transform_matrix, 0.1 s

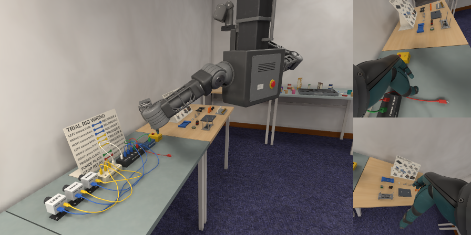R 399 -352 553, 0 0 -100, 100 0 0, 96, tips 15 -12 123, 21 106 124, 4 106 125, -13 107 122. L 476 312 155, -28 -10 -95, -84 51 20, 15, tips 15 -26 124, 15 -68 125, 7 -44 74, -10 -40 66. Base. Camera -694 1004 681, 77 -56 -30, -60 -80 -4
right matrix: 0.000 1.000 0.000 0.399 1.000 0.000 0.001 -0.352 0.001 0.000 -1.000 0.553; gripper: 0.096; thumb: 0.015 -0.012 0.123; index: 0.021 0.106 0.124; middle: 0.004 0.106 0.125; ring: -0.013 0.107 0.122
left matrix: -0.471 -0.835 -0.283 0.476 -0.853 0.513 -0.096 0.312 0.226 0.196 -0.954 0.155; gripper: 0.015; thumb: 0.015 -0.026 0.124; index: 0.015 -0.068 0.125; middle: 0.007 -0.044 0.074; ring: -0.010 -0.040 0.066
base: 0.000 0.000 0.000

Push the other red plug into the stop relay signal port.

right matrix: 0.000 1.000 0.000 0.399 1.000 0.000 0.000 -0.352 0.000 0.000 -1.000 0.552
left matrix: -0.537 -0.774 -0.336 0.460 -0.765 0.614 -0.193 0.318 0.356 0.154 -0.922 0.146; thumb: 0.015 -0.025 0.124; middle: 0.006 -0.043 0.074; ring: -0.010 -0.040 0.065
